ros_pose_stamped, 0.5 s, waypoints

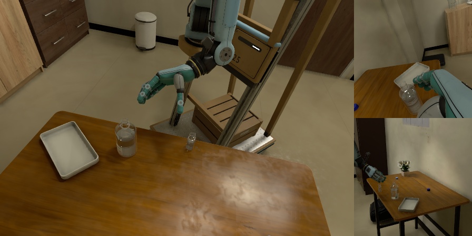R 634 250 171, 63 52 -58, 63 -78 -1, 96, tips 15 -12 123, 21 106 124, 4 106 125, -13 106 122, -28 103 103. Camera 880 635 576, -45 -55 -71, -83 55 10
pose: {position: {x: 0.6343, y: 0.2502, z: 0.1715}, orientation: {x: -0.838, y: -0.296, z: -0.431, w: 0.157}}
gripper: {position: 0.0960}
thumb: {thumb_x: 0.0148, thumb_y: -0.0123, thumb_z: 0.1226}
index: {index_x: 0.0213, index_y: 0.1056, index_z: 0.1239}
middle: {middle_x: 0.0040, middle_y: 0.1064, middle_z: 0.1254}
ring: {ring_x: -0.0127, ring_y: 0.1064, ring_z: 0.1219}
little: {little_x: -0.0278, little_y: 0.1034, little_z: 0.1028}

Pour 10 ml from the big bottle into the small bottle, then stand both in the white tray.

pose: {position: {x: 0.5678, y: 0.2854, z: 0.1528}, orientation: {x: -0.863, y: -0.274, z: -0.404, w: 0.129}}
thumb: {thumb_x: 0.0148, thumb_y: -0.0125, thumb_z: 0.1225}
middle: {middle_x: 0.0041, middle_y: 0.1059, middle_z: 0.1250}
ring: {ring_x: -0.0126, ring_y: 0.1065, ring_z: 0.1218}
little: {little_x: -0.0281, little_y: 0.1045, little_z: 0.1018}
